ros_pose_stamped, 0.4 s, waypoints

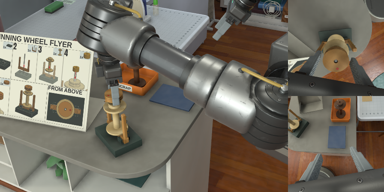R 508 -207 289, 47 28 -84, 50 -86 0, 66. L 616 172 187, 0 0 -100, -84 54 0, 68. Camera -179 813 898, 59 -57 -58, -72 -70 -4
right_pose: {position: {x: 0.5075, y: -0.2068, z: 0.2889}, orientation: {x: -0.925, y: -0.249, z: -0.276, w: 0.075}}
right_gripper: {position: 0.0656}
left_pose: {position: {x: 0.6159, y: 0.1717, z: 0.1875}, orientation: {x: -0.480, y: 0.877, z: 0.000, w: 0.001}}
left_gripper: {position: 0.0681}

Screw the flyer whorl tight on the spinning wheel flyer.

right_pose: {position: {x: 0.5076, y: -0.2066, z: 0.2889}, orientation: {x: -0.925, y: -0.249, z: -0.276, w: 0.075}}
left_pose: {position: {x: 0.6161, y: 0.1716, z: 0.1873}, orientation: {x: -0.812, y: 0.583, z: 0.000, w: 0.001}}
